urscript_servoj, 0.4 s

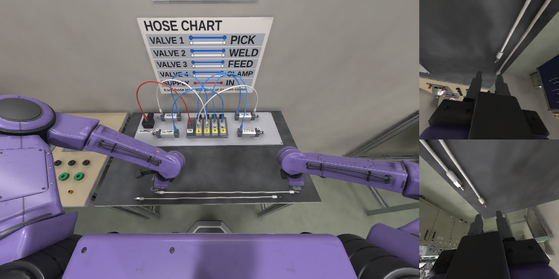R joints 118 72 33 133 -79 -111 19, 324 -376 79, -9 -48 -87, 98 -19 1, 32. L joints 112 32 41 131 -64 -99 37, 319 237 78, -5 53 -85, -100 -10 0, 32. Torso joints 828. Base. Head 0 54. Camera 122 0 684, 58 0 -81, 0 -100 0
servoj([2.0636, 1.2635, 0.5744, 2.3285, -1.3768, -1.9291, 0.3385]) # right
rq_move(168) # right
servoj([1.9632, 0.5622, 0.7213, 2.2798, -1.1159, -1.7249, 0.6525]) # left
rq_move(168) # left
set_torso([0.828])
set_base([0.000, 0.000, 0.0000])
set_head([0.0014, 0.9495])

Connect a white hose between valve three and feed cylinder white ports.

servoj([1.9116, 1.0567, 0.4973, 2.3352, -1.5038, -2.0508, 0.5152]) # right
servoj([1.8653, 0.2767, 0.6788, 2.2016, -1.0432, -1.8059, 0.7995]) # left
set_head([-0.0013, 0.9479])
